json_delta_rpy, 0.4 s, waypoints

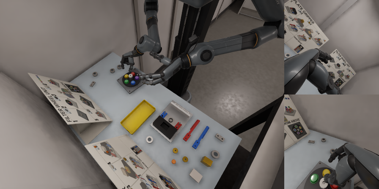R 439 -72 994, 42 14 -89, 18 -98 -7, 21, tips 17 20 124, 26 72 125, 6 44 74, -13 40 66. L 470 181 1231, 44 -89 -9, -84 -45 29, 96, tips 17 13 122, 29 -106 123, 6 -107 125, -18 -107 121. Camera 718 485 1643, -29 -44 -85, -77 64 -6

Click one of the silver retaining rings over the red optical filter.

{"right": {"position": {"x": 83.7, "y": -117.8, "z": -14.9}, "rotation": {"roll": 0.7, "pitch": -3.3, "yaw": 1.9}, "grip": 0.33, "thumb": {"thumb_x": 0.0, "thumb_y": -7.1, "thumb_z": 0.0}, "index": {"index_x": 0.9, "index_y": 7.1, "index_z": 0.0}, "middle": {"middle_x": 0.0, "middle_y": -0.1, "middle_z": -0.1}, "ring": {"ring_x": -0.2, "ring_y": 0.1, "ring_z": 0.0}}, "left": {"position": {"x": 0.6, "y": -0.8, "z": 0.0}}}
